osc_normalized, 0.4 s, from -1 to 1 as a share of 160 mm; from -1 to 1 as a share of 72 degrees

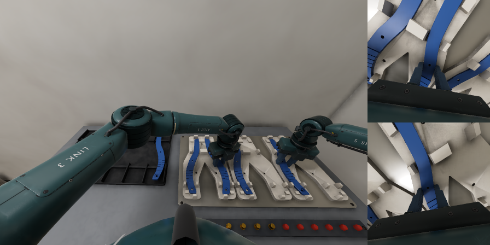R 432 -432 895, 1 0 -100, -30 -95 0, 29. L 430 -149 895, 1 2 -100, 32 -95 -1, 29. Base. Camera 115 2 1363, 79 1 -62, 1 -100 0

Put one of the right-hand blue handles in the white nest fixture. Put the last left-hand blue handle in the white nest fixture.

[0.000, -0.003, 0.002, 0.001, 0.000, -0.002, 0.18, 0.002, -0.006, -0.002, 0.000, -0.002, -0.003, 0.18, 0.000, 0.000, 0.000]
